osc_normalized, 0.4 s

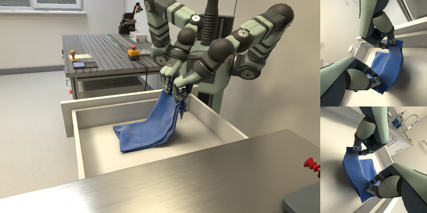R 453 -39 908, 0 0 -100, 95 -31 0, 0, tips 12 37 104, 13 51 105, 5 38 53, -8 36 47. L 519 27 908, -1 0 -100, -30 95 0, 0, tips 12 -38 104, 13 -52 105, 5 -38 53, -8 -36 47. Camera 1155 200 1221, -83 -32 -45, -38 92 4

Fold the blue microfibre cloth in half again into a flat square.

[-0.001, 0.001, 0.012, 0.000, 0.000, 0.000, 1.00, 0.000, 0.000, 0.000, 0.000, 0.000, 0.000, 0.000, 0.000, 0.000, 0.000, 0.000, 0.000, 0.003, 0.000, 0.011, 0.000, 0.000, 0.000, 1.00, 0.000, 0.000, 0.000, 0.000, 0.000, 0.000, 0.000, 0.000, 0.000, 0.000, 0.000, 0.000]
